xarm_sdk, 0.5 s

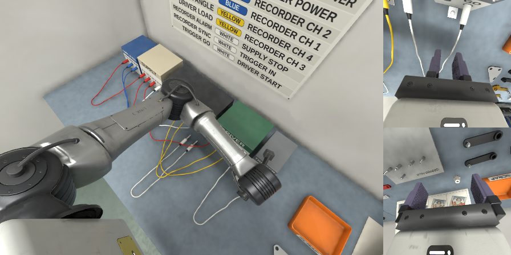R 356 -446 957, 0 0 -100, 0 100 0, 94. L 406 4 921, 21 2 -98, 9 -100 0, 27. Base. Head 50 62. Camera 201 49 1510, 30 36 -88, 77 -64 0
right.set_servo_cartesian([355.7, -446.3, 957.4, -180.0, 0.0, -179.9])
right.set_gripper_position(850)
left.set_servo_cartesian([406.3, 4.3, 921.3, 179.8, -12.3, 5.0])
left.set_gripper_position(245)
base.move(0.0, 0.0, 0.0)
head.move(49.9, 61.9)

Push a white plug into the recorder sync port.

right.set_servo_cartesian([355.6, -445.8, 957.2, -180.0, 0.0, -179.9])
left.set_servo_cartesian([397.4, 96.8, 924.0, 179.9, -12.9, 5.0])
left.set_gripper_position(218)
